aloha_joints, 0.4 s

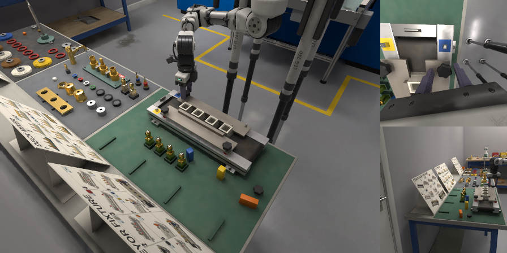R joints 102 79 -93 138 80 -96 112, 513 -171 99, 0 0 -100, -97 -23 0, 48. Torso joints 683. Base. Camera 1120 323 715, -54 -42 -73, -61 79 0
[1.779, 1.374, -1.623, 2.407, 1.402, -1.682, 1.960, 0.44, 0.683, 0.000, 0.000, 0.000]

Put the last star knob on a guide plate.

[1.760, 1.400, -1.565, 2.416, 1.462, -1.702, 1.850, 0.44, 0.683, 0.000, 0.000, 0.000]
